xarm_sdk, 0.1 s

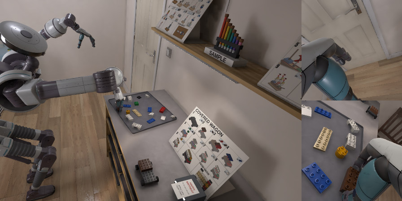R 695 -158 27, 0 0 -100, -10 -100 0, 35, tips 21 20 153, 21 96 154, 9 54 85. L 600 481 329, 0 0 -100, -98 -18 0, 119, tips 21 14 152, 30 -130 154, 6 -130 154. Camera 269 -1279 866, 46 71 -53, 87 -47 11
right.set_servo_cartesian([695.5, -157.7, 26.6, -180.0, 0.0, -5.6])
right.set_gripper_position(247)
right.move_thumb(21.5, 20.2, 153.1)
right.move_index(21.4, 96.2, 154.4)
right.move_middle(8.7, 54.3, 84.9)
left.set_servo_cartesian([599.7, 480.7, 329.0, -180.0, 0.0, -79.9])
left.set_gripper_position(850)
left.move_thumb(21.4, 13.5, 151.9)
left.move_index(29.9, -129.6, 153.6)
left.move_middle(5.8, -130.2, 154.5)

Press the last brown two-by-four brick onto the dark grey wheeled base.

right.set_servo_cartesian([695.5, -157.6, 27.7, -180.0, 0.0, -5.6])
right.set_gripper_position(143)
right.move_thumb(23.5, 49.1, 147.1)
right.move_index(25.4, 67.3, 148.4)
right.move_middle(8.7, 54.2, 82.3)
left.set_servo_cartesian([599.5, 480.8, 329.0, -180.0, 0.0, -79.9])
